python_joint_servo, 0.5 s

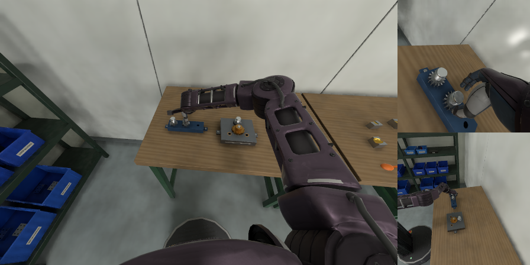R joints 93 17 -114 81 57 -52 77, 611 -11 74, 0 0 -100, 100 9 0, 42, tips 13 12 104, 19 66 105, 5 67 105, -8 34 55, -18 33 50. Torso joints 687. Base. Head -8 51. Camera 127 -12 552, 62 -9 -78, -14 -99 0
arm.servo_j([1.619, 0.305, -1.997, 1.407, 0.999, -0.904, 1.344])
arm.gripper.move(0.042)
arm.move_thumb(0.013, 0.012, 0.104)
arm.move_index(0.019, 0.066, 0.105)
arm.move_middle(0.005, 0.067, 0.105)
arm.move_ring(-0.008, 0.034, 0.055)
arm.move_little(-0.018, 0.033, 0.050)
torso.move(0.687)
base.move(0.000, 0.000, 0.000)
head.move(-0.138, 0.891)

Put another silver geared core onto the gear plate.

arm.servo_j([1.608, 0.294, -2.026, 1.403, 0.977, -0.882, 1.379])
arm.move_thumb(0.013, 0.011, 0.104)
arm.move_index(0.019, 0.067, 0.105)
arm.move_little(-0.017, 0.033, 0.050)
torso.move(0.685)
